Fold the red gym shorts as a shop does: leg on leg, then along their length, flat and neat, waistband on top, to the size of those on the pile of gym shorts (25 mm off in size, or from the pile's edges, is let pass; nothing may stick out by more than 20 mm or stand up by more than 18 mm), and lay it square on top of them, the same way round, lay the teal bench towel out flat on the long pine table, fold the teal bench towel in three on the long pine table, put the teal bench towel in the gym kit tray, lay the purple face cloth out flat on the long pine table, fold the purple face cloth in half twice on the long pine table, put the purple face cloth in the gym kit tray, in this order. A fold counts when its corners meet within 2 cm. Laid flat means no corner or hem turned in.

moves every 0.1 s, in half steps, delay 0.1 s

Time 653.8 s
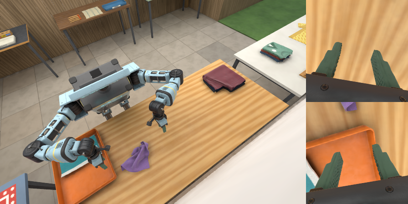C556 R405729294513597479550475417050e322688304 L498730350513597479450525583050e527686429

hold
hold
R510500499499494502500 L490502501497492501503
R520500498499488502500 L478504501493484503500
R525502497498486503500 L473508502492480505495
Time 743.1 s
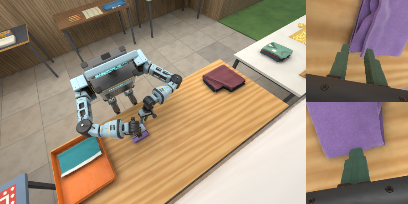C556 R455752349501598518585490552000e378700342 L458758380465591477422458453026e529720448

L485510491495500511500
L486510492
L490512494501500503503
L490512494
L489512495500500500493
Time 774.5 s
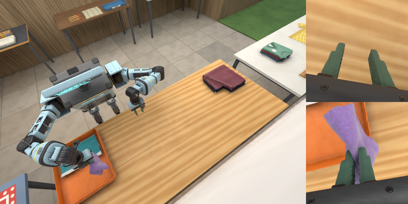C556 R388716293509599505585490552008e311683308 L453735385507599487415499448041e492699452

B500482500
B500487500
B500491500
hold
hold
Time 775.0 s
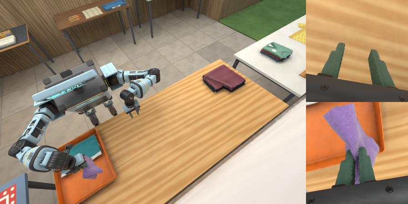C556 R382716289509599505585490552008e305683305 L446735380507599487415499448041e486699448

hold
hold
hold
hold
hold
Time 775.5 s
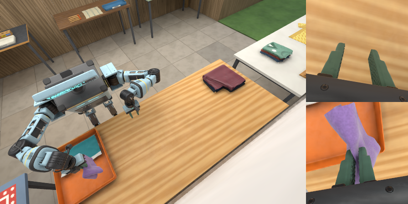C556 R382716289509599505585490552008e305683305 L446735381507599487415499448041e486699449

hold
hold
hold
hold
hold
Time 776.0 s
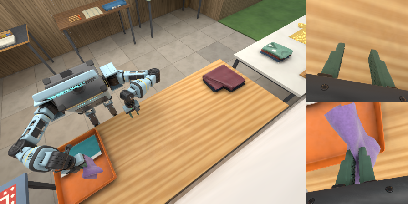C556 R382716289509599505585490552008e305683305 L446735381507599487415499448041e486699449

hold
hold
hold
hold
hold
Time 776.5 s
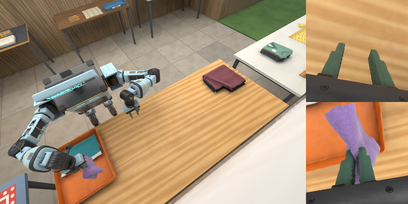C556 R382716289509599505585490552008e305683305 L446735381507599487415499448041e486699449

hold
hold
hold
hold
hold
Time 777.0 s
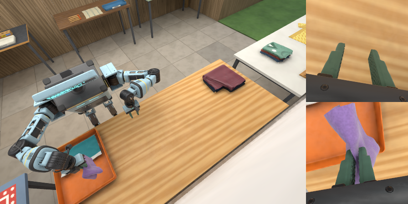C556 R382716289509599505585490552008e305683305 L446735381507599487415499448041e486699449

hold
hold
hold
hold
hold
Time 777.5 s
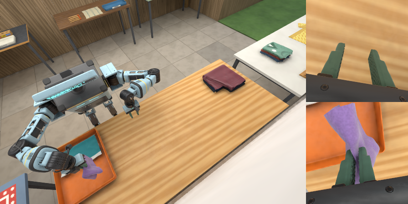C556 R382716289509599505585490552008e305683305 L446735381507599487415499448041e486699449

hold
hold
hold
hold
R502510501
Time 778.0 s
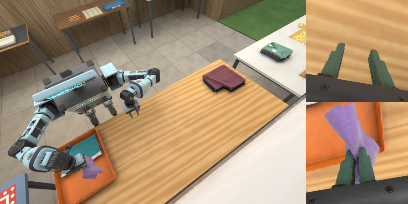C556 R382716289509599505585490552008e305683305 L446735381507599487415499448041e486699449

R503522502
R503530502
R504532500
R503534499
R501536498
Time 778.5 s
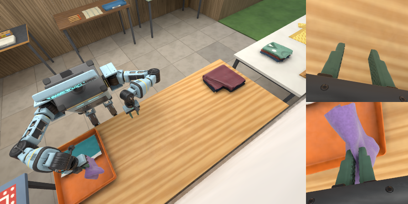C556 R383723289509599505585490552008e305687304 L446735381507599487415499448041e486699449

R498536496
R495538492
R492538490
R486536489500500500500
R478532486501500498500e469512497
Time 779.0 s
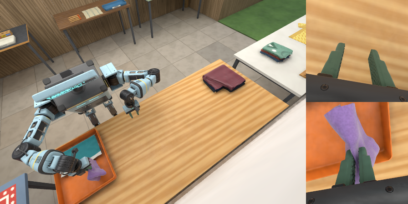C556 R381733287509599505585490552008e303693303 L446735381507599487415499448041e486699449

R473528483
R467524482501500498500
R468522480502500497500
R466524479502500497500
R466524479
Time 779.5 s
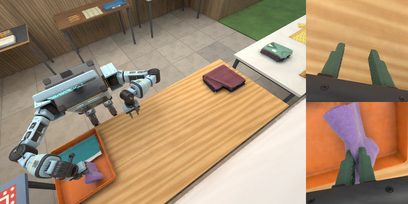C556 R374740283512599507585486551008e294697303 L446735381507599487415499448041e486699448

R468524480502500497500
R471526482
R471528482502500497500
R471530482502500497500
R472530481503500495500
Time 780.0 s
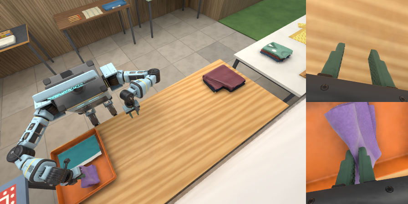C556 R365747278515599509584483551008e286701303 L446735381507599487415499448041e486699448

R471530482503500495500e475510503
R471530482503500495500
R473530483503500495500
R474532484503500495500
R474528484503500495500
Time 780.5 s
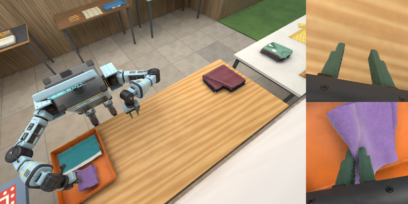C556 R358755273519598511583478551008e279705304 L446735381507599487415499448041e486699449

R476524485504500493500
R478522486504500493500
R481520489504500493500
R483518490504500493500
R485516491504500493500
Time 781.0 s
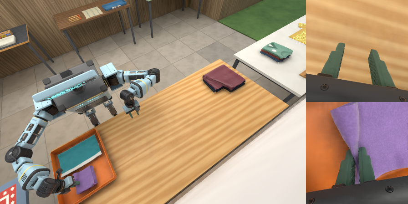C556 R352762269524596515582472550008e275709305 L446735381507599487415499448041e486699449

R488514493503500495500
R493508493
R497504498501500498500
hold
hold
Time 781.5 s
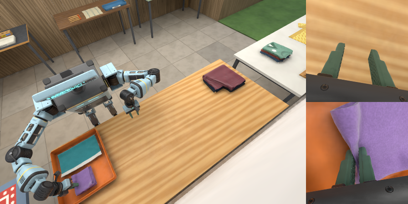C556 R349764268527595517581468550008e274710306 L446735381507599487415499448041e486699449

R498504496502500497504
R496508495503500495514
R496508495502500497505
R495504497
R495502497499500502500
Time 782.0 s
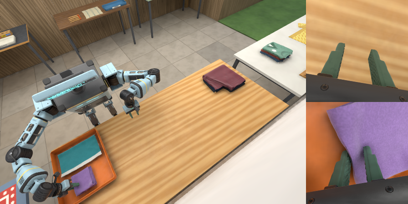C556 R349765267529594518580466549016e273711306 L446735381507599487415499448041e486699449

R491502495498500503519
R490502494496500507500
R490502494495500509520
R491500495495500509500
R491498495495500509500
